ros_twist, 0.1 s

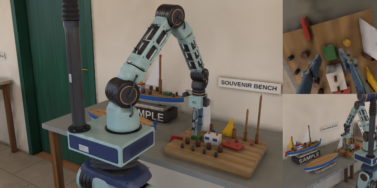R 456 -131 55, 0 1 -100, 100 1 0, 52. Base. Camera -812 -680 609, 79 55 -26, 57 -82 -1

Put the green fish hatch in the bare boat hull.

twist: {linear: {x: 0.000, y: 0.000, z: 0.000}, angular: {x: 0.00, y: 0.00, z: 0.00}}
gripper: {position: 0.052}
cmd_vel: {linear: {x: 0.000, y: 0.000}, angular: {z: 0.00}}
